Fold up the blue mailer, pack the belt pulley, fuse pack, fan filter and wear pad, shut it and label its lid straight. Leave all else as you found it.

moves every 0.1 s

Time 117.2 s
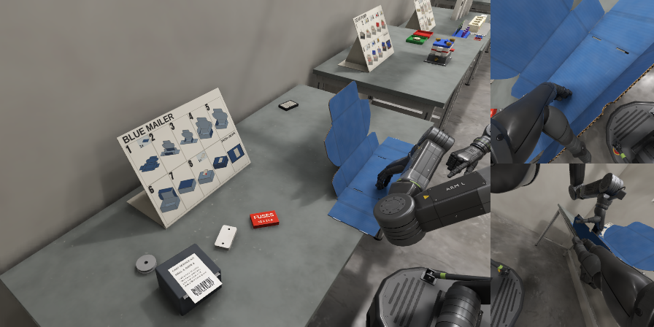C537 R690699489463591479421458456000t555604574i527644597m505540564r490538559l476537554e794644489 L628686462518596481564474428096t514526617i521396625m504394625r487393622l472396602e589647391

L498506500500500500500
L499507499t500502498
L499508499t500498500
L499508498
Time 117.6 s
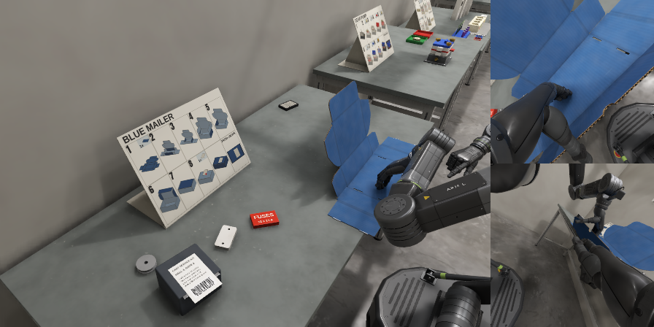C537 R690699489463591479421458456000t555604574i527644597m505540564r490538559l476537554e794644489 L628686463517597482564475427096t516529615i521396625m504395625r487393622l472396602e589647390

Lt498498501
L498508498
hold
hold
Lt490498500
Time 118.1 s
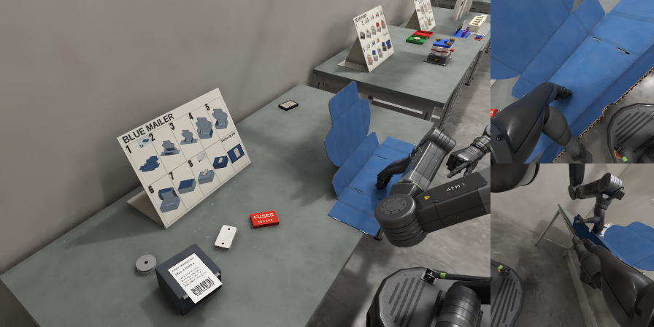C537 R690699489463591479421458456000t555604574i527644597m505540564r490538559l476537554e794644489 L628686463517597483564476427096t515528616i521396625m504395625r487393622l472396602e589647390

Lt490495502
hold
Lt494496502
hold
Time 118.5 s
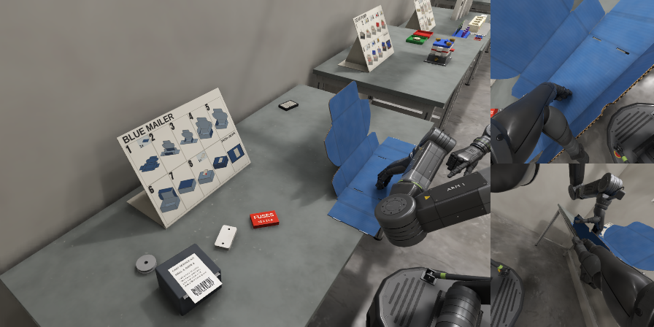C537 R690699489463591479421458456000t555604574i527644597m505540564r490538559l476537554e794644489 L628686463517597482564476427096t509526616i521396625m503394625r487393622l472396602e589647391

hold
hold
Lt497498500
L499508498t496498500
